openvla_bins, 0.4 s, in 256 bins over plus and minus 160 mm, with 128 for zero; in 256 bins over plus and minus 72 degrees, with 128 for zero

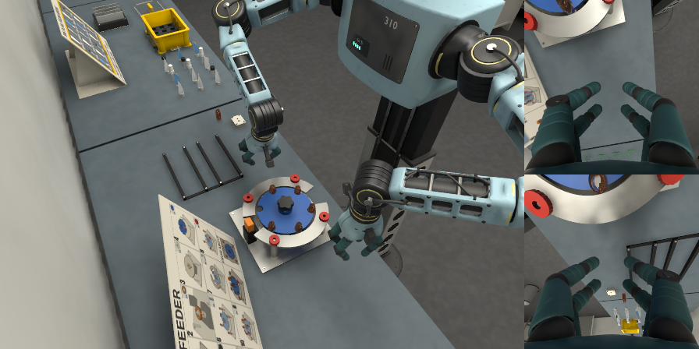R -9 -58 1056, -8 37 92, -96 22 -17, 32, tips 18 -24 131, 19 24 131, -19 24 131, -19 -24 131. L 202 161 809, 2 65 76, 98 -17 12, 28, tips 19 22 131, 19 -22 132, -19 -22 131, -19 22 131. Base. Camera 1753, -2 -65 -76

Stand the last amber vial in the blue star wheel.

99 90 167 128 127 126 73 128 128 128 128 128 128 128 128 128 128 128 128 128 128 128 128 128 128 65 128 128 128 128 128 128 128 128 128 128 128 128 128 128 128
